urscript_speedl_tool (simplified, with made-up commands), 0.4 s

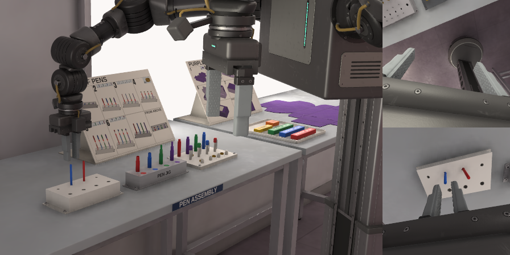R -317 476 1520, 0 100 0, 64 0 77, 20. L 58 195 834, 0 100 0, -29 0 96, 110. Base. Camera 1465, 1 25 97, 100 -3 0

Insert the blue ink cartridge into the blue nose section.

right: speedl(in_tool([0.001, -0.004, 0.049, 0.00, 0.00, 0.00]), a=5)
right: rq_move(210)
left: speedl(in_tool([0.000, 0.000, 0.000, 0.00, 0.00, 0.00]), a=5)
left: rq_move(0)
set_base([0.000, 0.000, 0.000])
